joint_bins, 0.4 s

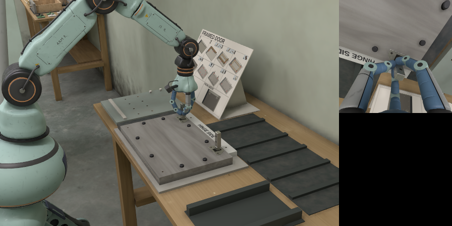R joints 4 35 88 1 52 -88, 516 -33 52, -8 1 -100, 11 99 0, 6, tips 0 -7 143, 12 1 144, -12 5 143. Torso joints 255. Base. Camera -71 -1340 699, 34 84 -41, 92 -40 -5

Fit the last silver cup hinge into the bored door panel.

128 126 129 128 128 128 0 128 117 134 147 134 140 110 137 140 128 128 128 128
